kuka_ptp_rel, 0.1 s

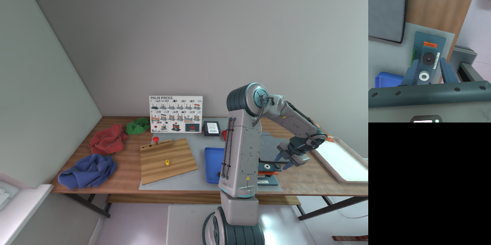R joints 2 45 -68 113 50 59 159, 343 -359 963, 0 0 -100, -96 -30 0, 40. Torso joints 535. Base. Head 0 42. Camera 7 150 1554, 74 0 -67, 0 -100 0

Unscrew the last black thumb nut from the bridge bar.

PTP_REL {A1 0.26, A2 0.29, A3 0.47, A4 0.18, A5 0.44, A6 -0.45, A7 -0.28}
